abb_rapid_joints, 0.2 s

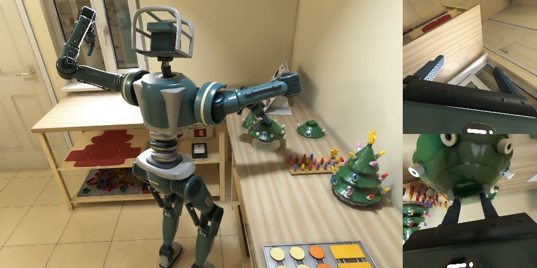R joints 109 51 -126 126 -125 91 -49, 437 -313 152, 39 -51 -77, 80 60 0, 43. L joints 62 140 -23 101 87 -109 -32, 83 632 538, 5 64 -77, -2 77 64, 110. Torso joints 424. Base. Camera -808 -734 835, 71 49 -51, 54 -84 -5
T_ROB_R: MoveAbsJ [108.6,50.9,-125.9,125.6,-124.8,91.3,-48.6], vmax, fine, tool0;
T_ROB_R: g_MoveTo 43.5;
T_ROB_L: MoveAbsJ [62.4,139.8,-23.0,101.3,87.2,-109.2,-32.4], vmax, fine, tool0;
T_ROB_L: g_MoveTo 110.0;
Set_torso [424.5];
Set_base [0.0,0.0,0.0];

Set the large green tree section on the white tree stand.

T_ROB_R: MoveAbsJ [107.0,50.8,-126.5,125.4,-126.1,91.1,-47.2], vmax, fine, tool0;
T_ROB_R: g_MoveTo 29.7;
T_ROB_L: MoveAbsJ [62.6,139.8,-23.1,101.4,87.1,-109.2,-32.4], vmax, fine, tool0;
Set_base [-0.1,0.0,0.0];
